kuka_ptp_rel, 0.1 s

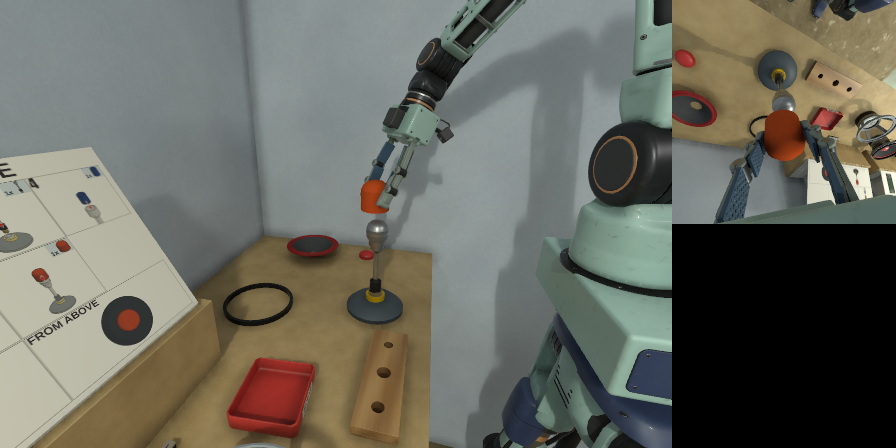R joints 80 8 42 125 29 46 -97, 403 -159 279, 36 27 -89, -61 79 -1, 59. Torso joints 454. Base. Camera 315 494 455, 25 -90 -35, -97 -26 -1

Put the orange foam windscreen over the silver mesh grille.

PTP_REL {A1 0.13, A2 -0.25, A3 0.00, A4 0.80, A5 0.51, A6 -0.45, A7 -0.68}
GRIP(51.0)
